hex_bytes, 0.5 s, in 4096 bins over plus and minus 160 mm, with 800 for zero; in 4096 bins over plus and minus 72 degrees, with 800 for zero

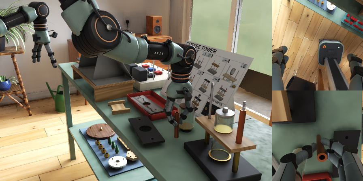R 145 441 867, 0 100 0, -96 0 -28, 3, tips 0 -9 145, 12 15 146, -12 9 146. L -426 332 1253, 0 100 0, 77 0 -64, 126, tips 0 75 145, 12 -74 147, -12 -74 147. Base. Camera 525, 0 36 93, 100 0 0

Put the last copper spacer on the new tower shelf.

84C7C0392800800800FFF8008277EB8007D77F18007D27F2800800800800800800000800800800800800800800800800800800800
